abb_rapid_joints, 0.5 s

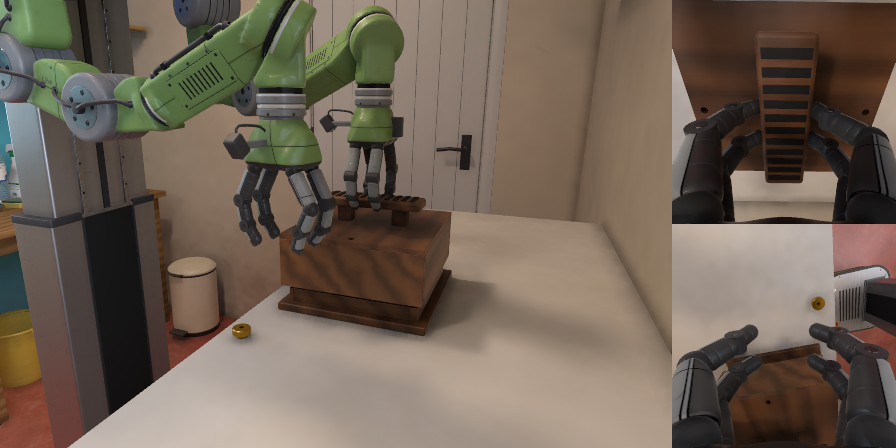R joints 3 -19 78 55 117 152 -56, 485 -220 159, 0 0 -100, -98 18 0, 51, tips 19 -33 147, 18 33 147, -18 33 146, -18 -33 146. L joints -24 8 63 41 123 144 56, 534 -2 169, 0 0 -100, 1 100 0, 43, tips 18 31 146, 18 -28 146, -18 -28 146, -18 31 146. Torso joints 848. Base. Camera 763 -740 333, -36 90 -26, 93 37 0
T_ROB_R: MoveAbsJ [3.2,-18.6,77.7,55.3,116.7,152.0,-56.0], vmax, fine, tool0;
T_ROB_R: g_MoveTo 50.6;
T_ROB_R: Set_thumb [18.6,-33.3,146.6];
T_ROB_R: Set_index [18.4,33.3,146.8];
T_ROB_R: Set_middle [-18.4,32.9,146.4];
T_ROB_R: Set_ring [-18.4,-32.8,146.5];
T_ROB_L: MoveAbsJ [-23.8,7.8,62.7,40.9,123.0,144.0,55.9], vmax, fine, tool0;
T_ROB_L: g_MoveTo 43.0;
T_ROB_L: Set_thumb [17.9,30.6,146.1];
T_ROB_L: Set_index [18.4,-28.4,146.0];
T_ROB_L: Set_middle [-18.4,-27.9,146.0];
T_ROB_L: Set_ring [-18.4,31.1,146.0];
Set_torso [847.5];
Set_base [0.0,0.0,0.0];

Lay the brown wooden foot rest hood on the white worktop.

T_ROB_R: MoveAbsJ [3.2,-18.7,77.7,55.4,116.7,152.0,-55.9], vmax, fine, tool0;
T_ROB_R: g_MoveTo 50.5;
T_ROB_R: Set_index [18.4,33.9,146.8];
T_ROB_R: Set_middle [-18.4,32.6,146.6];
T_ROB_R: Set_ring [-18.4,-32.7,146.2];
T_ROB_L: MoveAbsJ [-23.8,7.8,64.5,39.8,121.6,145.7,54.6], vmax, fine, tool0;
T_ROB_L: g_MoveTo 28.3;
T_ROB_L: Set_thumb [18.0,-3.3,131.8];
T_ROB_L: Set_index [18.4,17.1,122.4];
T_ROB_L: Set_middle [-18.4,17.6,121.6];
T_ROB_L: Set_ring [-18.4,-14.8,123.5];
Set_base [-0.1,0.1,0.0];
